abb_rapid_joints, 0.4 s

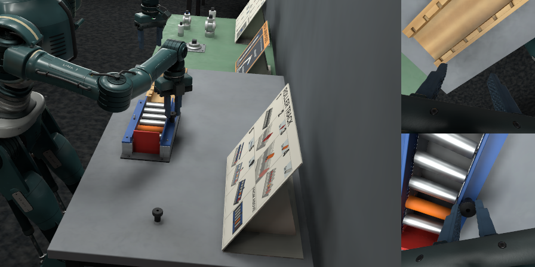R joints 78 14 -81 86 -102 96 124, 466 -9 85, 0 0 -100, 80 60 0, 24. L joints 86 94 -81 123 93 -94 -20, 322 411 152, 0 0 -100, -76 -65 0, 66. Torso joints 407. Base. Camera 650 -1512 858, -5 87 -49, 99 9 5
T_ROB_R: MoveAbsJ [77.6,13.8,-80.6,86.1,-102.4,95.6,124.2], vmax, fine, tool0;
T_ROB_R: g_MoveTo 23.6;
T_ROB_L: MoveAbsJ [86.2,93.6,-80.7,122.6,93.4,-94.3,-20.2], vmax, fine, tool0;
T_ROB_L: g_MoveTo 66.0;
Set_torso [406.9];
Set_base [0.0,0.0,0.0];

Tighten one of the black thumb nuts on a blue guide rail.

T_ROB_R: MoveAbsJ [75.9,13.6,-78.5,86.1,-104.1,97.1,158.0], vmax, fine, tool0;
T_ROB_R: g_MoveTo 19.5;
Set_base [0.0,-0.1,0.0];
